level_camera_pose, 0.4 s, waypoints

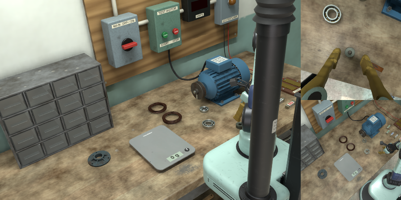R 284 690 1013, -23 93 27, 77 1 64, 50. Camera 758, -5 50 86, 99 11 0
R571673503477593527577501564050

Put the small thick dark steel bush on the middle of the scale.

R569684505477593527577500564050
